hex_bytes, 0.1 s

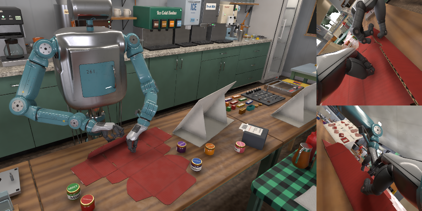R -176 646 916, 58 81 -8, 81 -58 -11, 17, tips 16 25 105, 17 71 107, 6 44 75. L -100 689 900, 0 100 -1, 60 1 80, 0, tips 14 -44 123, 20 -49 125, 5 -48 124. Base. Camera 706, 2 44 90, 100 -4 0

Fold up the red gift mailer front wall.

8017FA7F4800800800D3B8067ED809800800800800800800800800800800800800FF2800800800800800800800800800800800800
